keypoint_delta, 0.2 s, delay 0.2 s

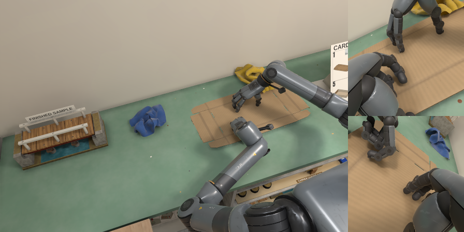R 278 1010 869, -2 100 2, -98 -2 -21, 89, tips 17 -6 123, 28 99 125, 6 100 124, -17 99 121. L 242 1021 718, 24 97 10, 33 2 -94, 30, tips 16 -15 109, 27 -78 109, 6 -44 75, -13 -40 67. Camera 1027, -5 77 63, 100 7 0

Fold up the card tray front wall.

R498515500500498495509502496t502506502i500500500m500503501r500500500 L498497507499499504501499495t502497497i500500500m500500500r500500500
